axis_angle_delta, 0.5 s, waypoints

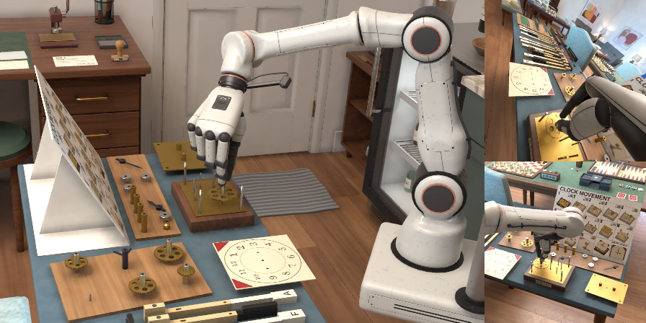R 527 158 110, -4 7 -100, 9 99 6, 0, tips 22 53 176, 23 78 178, 9 64 89, -14 61 79, -31 59 72. Base. Camera 71 1614 913, 25 -86 -45, -95 -31 7

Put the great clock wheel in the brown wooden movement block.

position: -0.1 0.0 -2.2; gripper: 0.0; thumb: 0.1 0.6 -0.2; index: 0.1 -0.7 -0.2; middle: 0.0 -0.1 0.0; ring: 0.0 0.0 -0.1; little: 0.1 -0.1 0.1
base: 0.0 0.0 0.0
